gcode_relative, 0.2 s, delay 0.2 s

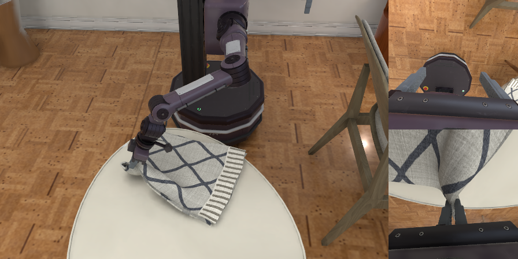R -272 -711 450, -46 -9 -88, 14 -99 2, 6. L 372 -48 765, 0 0 -100, 0 -100 0, 110. Camera 87 -1522 1489, -10 69 -71, 99 11 -3

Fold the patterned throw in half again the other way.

T1 G91 G1 X8.8 Y34.1 Z10.0 A-3.8 B0.2 C-7.1 S4.3
